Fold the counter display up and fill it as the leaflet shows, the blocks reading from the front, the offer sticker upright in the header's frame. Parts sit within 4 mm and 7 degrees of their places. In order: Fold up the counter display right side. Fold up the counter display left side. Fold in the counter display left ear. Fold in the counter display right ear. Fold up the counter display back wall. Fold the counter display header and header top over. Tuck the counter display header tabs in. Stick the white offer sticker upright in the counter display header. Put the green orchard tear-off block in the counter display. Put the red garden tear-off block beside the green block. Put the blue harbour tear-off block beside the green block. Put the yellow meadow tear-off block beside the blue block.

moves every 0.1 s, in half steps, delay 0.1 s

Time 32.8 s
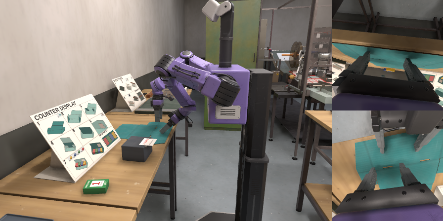C516 R485608584500600495479495402065e534517644 L492618570434570526465502406094e497520507

hold
hold
hold
hold
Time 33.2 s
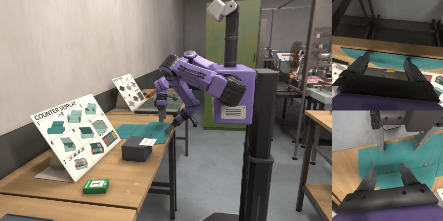C516 R488608583500600495479495402065e538517643 L495618570434571526465502406094e501519507

hold
hold
R493502500 L497500501500500500500
R478500500501500503500 L497498501
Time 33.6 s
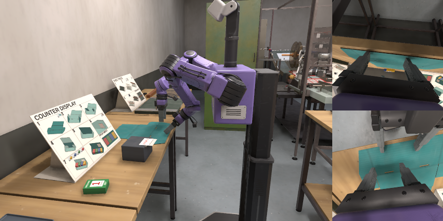C516 R488608583500600495479495402065e537517643 L495618570434571526465501406094e501520507

R456500502503500507500 L497496501e491508492
R424500502504500512500 L498492499
R398502501506500516505e459508468 L500488500e485510483
R376502501508502520500 L498486499
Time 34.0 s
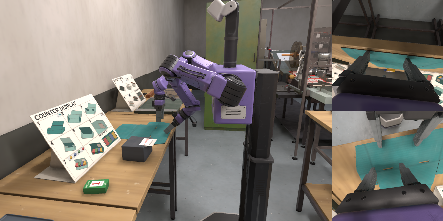C516 R483608584497600496479495402065e535517641 L495617570434571525465501406094e500520506

R367502500507502522500 L498488499
R362502501508502524500e447518450 L500490500
R362502501507500526500 L500492500500498500500
R363502500508500527500 L498494499
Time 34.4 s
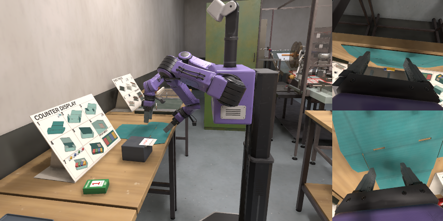C516 R465608584488599499478497402070e527519634 L495615570434571526465501406094e499520504

R366504499509502526500e450530445 L495496497500496500500
R370506497509502526500 L493498493
R371508495508502524500 L491498492501496498500
R374512497508500524500 L489500491
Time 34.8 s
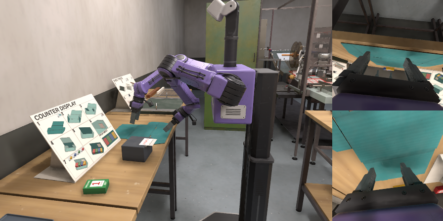C516 R441609584474596505478499402070e519524625 L494614569434571524467501406094e499520504

R377514497506500523500e459556432 L487498491501496498500
R385528495 L487500491
R398542494 L487498491500496500500
R418548493501500506500 L487498491
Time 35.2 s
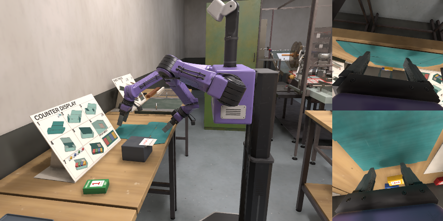C516 R421612584463593508478500402070e512532614 L492614568434571524468502405094e498520502

R437546494 L488500492
R462532496
hold
hold
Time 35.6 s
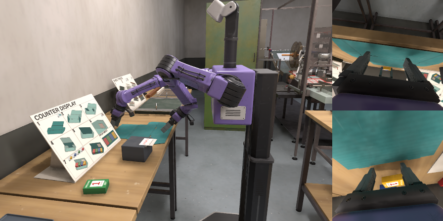C516 R410619583462592508478500402070e507544601 L490614567434571523470502405094e497520500

hold
hold
hold
hold
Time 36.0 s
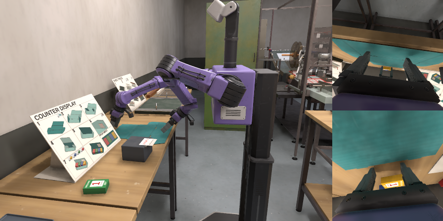C516 R409620583461592508478500402070e507545600 L491614567434571523470502405094e497520500

hold
R504498498
hold
hold
hold
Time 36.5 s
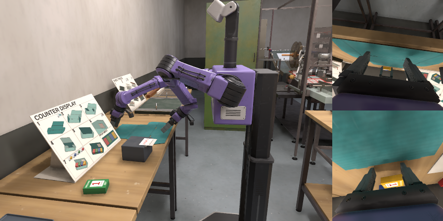C516 R409619582461592508478500402070e507545601 L491614567434571523470502405094e497520500

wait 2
R502504501
R502506501
R503510499
R501510498
R501510498
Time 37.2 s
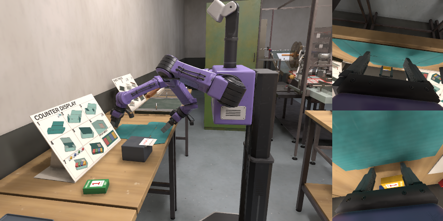C516 R409620582461592508478500402070e507545601 L491614567434571523470502405094e497520500

R500508500
hold
R500500500
hold
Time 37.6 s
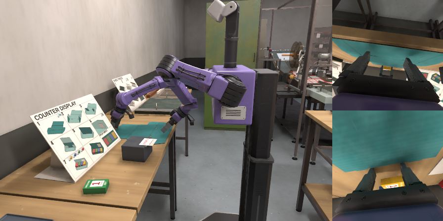C516 R410621582461592509478500403070e507545601 L491614566433571523470502405094e497520500

hold
hold
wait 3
R506500499
R509502497
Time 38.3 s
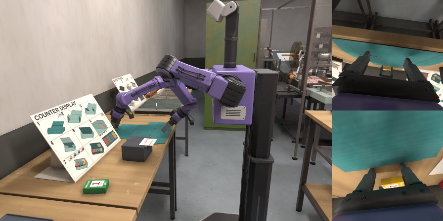C516 R410621582461592509478500402070e507545601 L491614567434571523470502405094e497520500

R518502495
R525502495
R531502494
R533502493
